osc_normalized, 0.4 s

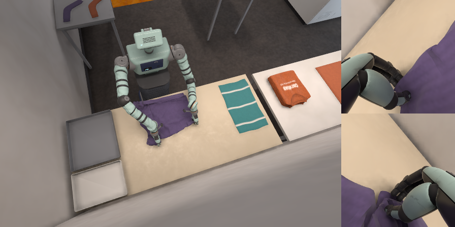R 677 -117 22, 5 0 -100, 100 1 5, 18, tips 13 25 104, 18 55 105, 3 56 105. L 590 243 12, 0 0 -100, -98 -18 0, 16, tips 13 -27 103, 17 -54 104, 3 -56 105. Base. Camera 937 -126 1430, -32 12 -94, 29 96 3

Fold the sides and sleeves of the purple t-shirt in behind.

[0.000, 0.000, 0.000, 0.000, 0.000, 0.000, 0.63, 0.002, 0.039, -0.009, 0.000, -0.025, -0.007, 0.000, 0.000, 0.000, 0.000, 0.000, 0.000, 0.000, 0.000, 0.000, 1.00, 0.016, -0.135, -0.051, -0.005, 0.097, -0.033, 0.006, 0.069, -0.018, 0.000, 0.000, 0.000]
